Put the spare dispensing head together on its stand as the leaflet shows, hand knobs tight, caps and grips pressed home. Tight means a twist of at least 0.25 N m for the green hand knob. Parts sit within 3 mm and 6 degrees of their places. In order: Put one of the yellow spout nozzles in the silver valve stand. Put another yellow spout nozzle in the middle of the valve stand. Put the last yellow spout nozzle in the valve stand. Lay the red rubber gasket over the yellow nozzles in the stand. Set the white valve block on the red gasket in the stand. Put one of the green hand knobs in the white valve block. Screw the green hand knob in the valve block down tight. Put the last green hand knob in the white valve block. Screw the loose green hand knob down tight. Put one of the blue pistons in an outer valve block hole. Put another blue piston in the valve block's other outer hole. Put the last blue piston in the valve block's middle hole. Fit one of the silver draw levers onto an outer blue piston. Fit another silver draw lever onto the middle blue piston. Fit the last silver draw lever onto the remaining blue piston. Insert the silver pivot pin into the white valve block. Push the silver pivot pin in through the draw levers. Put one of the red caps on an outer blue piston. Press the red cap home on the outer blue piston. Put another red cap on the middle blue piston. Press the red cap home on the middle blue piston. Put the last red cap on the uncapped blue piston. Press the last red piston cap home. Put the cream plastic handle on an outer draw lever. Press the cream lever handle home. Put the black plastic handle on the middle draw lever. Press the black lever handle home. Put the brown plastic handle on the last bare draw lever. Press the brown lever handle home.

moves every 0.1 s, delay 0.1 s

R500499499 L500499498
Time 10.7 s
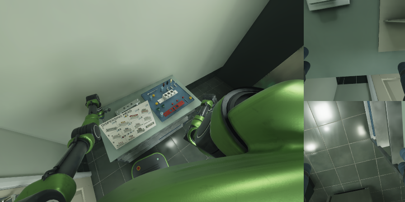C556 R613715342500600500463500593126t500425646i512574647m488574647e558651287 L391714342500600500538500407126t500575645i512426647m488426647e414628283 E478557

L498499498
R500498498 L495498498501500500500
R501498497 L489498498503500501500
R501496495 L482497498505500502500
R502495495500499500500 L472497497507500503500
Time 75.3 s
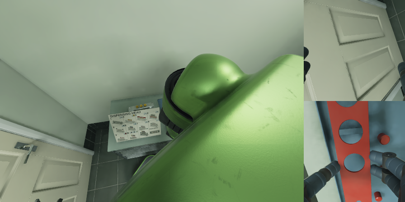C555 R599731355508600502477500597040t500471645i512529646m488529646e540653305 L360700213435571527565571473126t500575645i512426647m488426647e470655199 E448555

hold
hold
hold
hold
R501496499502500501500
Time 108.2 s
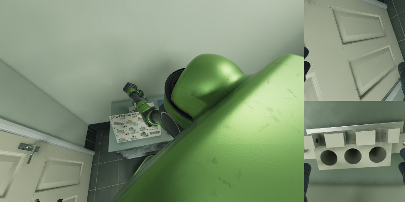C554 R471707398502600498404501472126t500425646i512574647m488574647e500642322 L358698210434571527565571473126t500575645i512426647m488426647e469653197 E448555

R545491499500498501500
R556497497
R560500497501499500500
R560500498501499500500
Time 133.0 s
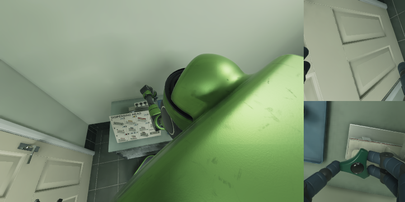C554 R501720406500600500410500457036t500473645i512525646m488526646e512646319 L358698210434571527565571473126t500575645i512426647m488426647e469653197 E448555

R502499498500525500500
R502499498500525500500
R502498498500526500500
R502498497500526500500
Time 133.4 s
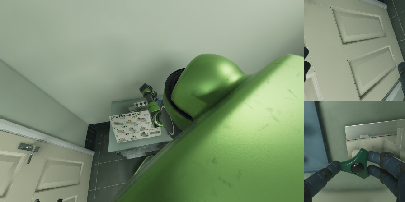C554 R501720406500600500401500484036t500473645i512525646m488526646e511644324 L358698210434571527565571473126t500575645i512426647m488426647e469653197 E448555

R502498497500525500500
R501498497500525499500
R501498497500525499500
R501498497500525499500
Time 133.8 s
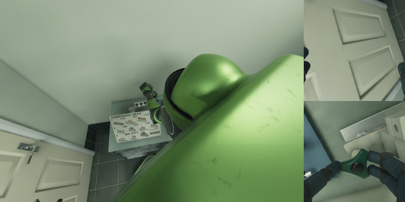C554 R501720406500600500401500513036t500473644i512525646m488526646e510641329 L358698210434571527565571473126t500575645i512426647m488426647e469653197 E448555

R501498497500525500500
R501498497500525500500
R501498497500525500500
R501498497500525500500
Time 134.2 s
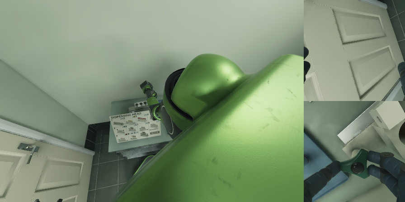C554 R501720405500600501408500540036t500473644i512525646m488526646e510639333 L358698210434571527565571473126t500575645i512426647m488426647e469653197 E448555

R501498497500522500500
R501498497500518500500
R501498497499511500500
R501498497499506500500
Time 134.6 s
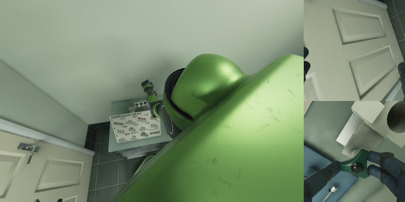C554 R501720405500600501421500561036t500473644i512526646m488526646e510637336 L358698210434571527565571473126t500575645i512426647m488426647e469653197 E448555

Rt500525492i500478493m500478493
hold
hold
hold
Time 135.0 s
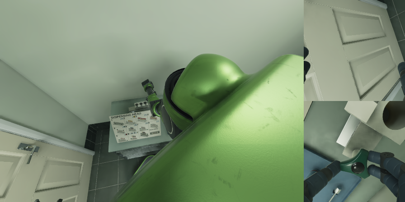C555 R505722404500600500423500564036t500473645i512526647m488527646e513639336 L361700210435571527565571473126t500575645i512426647m488426647e472655196 E448555

Rt500519494i500483495m500483495
R501499498t500506499i500494499m500494499
Rt500499500i500501500m500501500
Rt500498500i500502500m500502500
Rt500497500i500503500m500502500
Rt500496500i500503500m500503500
Rt500493500i500507500m500506500
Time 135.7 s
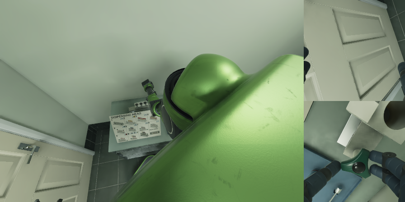C554 R501720405500600500423501563042t500471645i512530647m488530647e510636337 L358698210434571527565571473126t500575645i512426647m488426647e469653197 E448555

R500499499m500507499
Rt500495500i500504500m500504500
Rm500501500
R500498499
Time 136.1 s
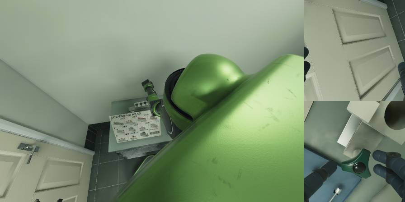C554 R501720405500600500423501563055t500464645i512535647m488536647e510636337 L358698210434571527565571473126t500575645i512426647m488426647e469653197 E448555

R500495499
R499491499
R499487499
R500486499501499500500
R500488499500494500500
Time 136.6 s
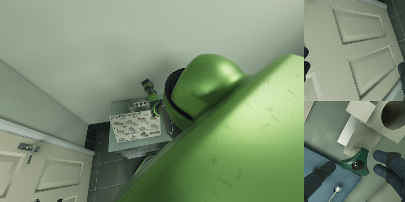C554 R501717405500600500423500563055t500464645i512535647m488536647e510637336 L358698210434571527565571473126t500575645i512426647m488426647e469653197 E448555

R500491499500487500500
R500494500500481500500
R500496500500478500500
R501497499500477500500
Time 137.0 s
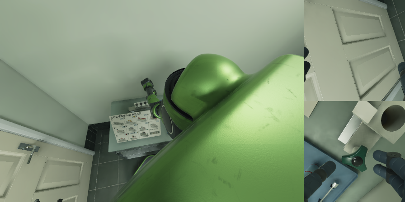C554 R501714405500600500414500552055t500464645i512535647m488536647e510639333 L358698210434571527565571473126t500575645i512426647m488426647e469653197 E448555

R502498499500476500500
R502499499500476500500
R501499499500476499500
R501499499501476499500
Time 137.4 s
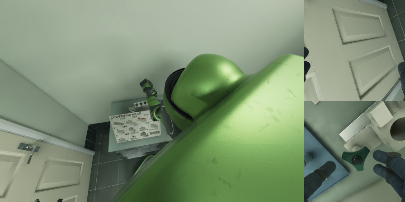C554 R501714405500600500404500527055t500464645i512535647m488536647e510641329 L358698210434571527565571473126t500575645i512426647m488426647e469653197 E448555

R500498500501476500500
R501499499500476500500
R501499500500476500500
R501500500500476500500
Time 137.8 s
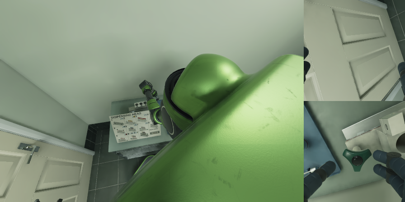C554 R501714406501600500400501500055t500464645i512535647m488536647e511644324 L358698210434571527565571473126t500575645i512426647m488426647e469653197 E448555

R500499501501476500500
R500499500501476500500
R500499500500475500500
R500499500500475500500
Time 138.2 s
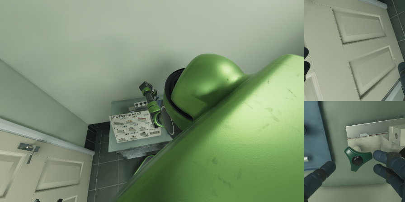C554 R501714406501600500404501473055t500464645i512535647m488536647e512646320 L358698210434571527565571473126t500575645i512426647m488426647e469653197 E448555

R500499500500476500500
R500499500501476500500
R500500500501476500500
R500499500501476500500
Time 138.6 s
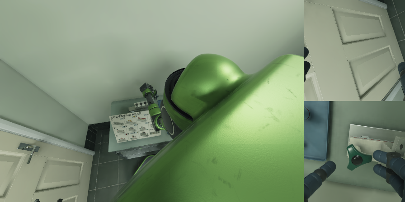C554 R501714407501600500415501447055t500464645i512535647m488536647e514648316 L358698210434571527565571473126t500575645i512426647m488426647e469653197 E448555

R500499499500476500500
R500499500500476500500
R500500500500476500500
R500500500500476500500
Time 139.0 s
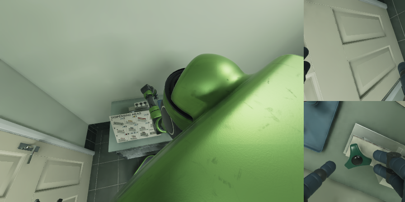C554 R501714407501600500433501426055t500464645i512535647m488536647e516649312 L358698210434571527565571473126t500575645i512426647m488426647e469653197 E448555

R500499500500476500500
R500498500501476500500
R500499499501476500500
R500500499501476500500
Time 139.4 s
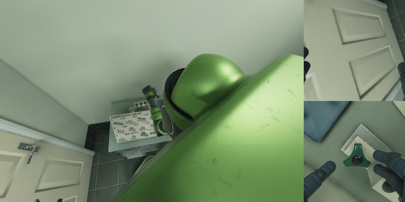C554 R501714407501600500455501411055t500464645i512535647m488536647e517650308 L358698210434571527565571473126t500575645i512426647m488426647e469653197 E448555

R499502499500477500500
R499505499500481501500
R500507500500485501500
R501509499
